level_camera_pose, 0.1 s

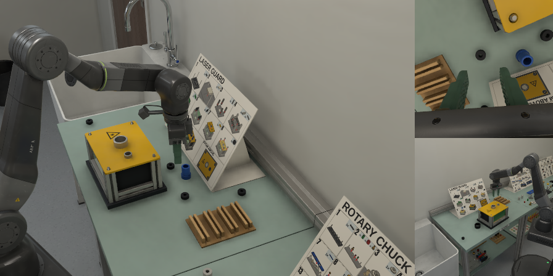R -98 881 1193, -1 100 -1, -12 0 99, 42. Base. Camera 1923, -1 57 82, 100 1 0
R476720548499600499488500599042 B500500500

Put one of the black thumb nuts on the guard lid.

R479729546500600500471500596042
